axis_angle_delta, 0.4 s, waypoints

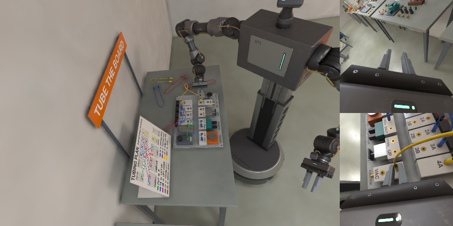R 278 -358 946, 51 50 -69, 70 -71 1, 12. L 449 467 1087, 86 24 -45, -8 -81 -59, 28. Base. Camera 978 402 2083, -31 -56 -77, -74 65 -18

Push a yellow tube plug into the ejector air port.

right position: -0.1 -0.1 -0.8; rotation: -0.65 0.75 0.06 0.4; gripper: 0.0
left position: 0.1 0.1 0.0; rotation: -0.49 -0.02 0.87 0.2; gripper: 2.9
base: 0.0 0.0 0.0
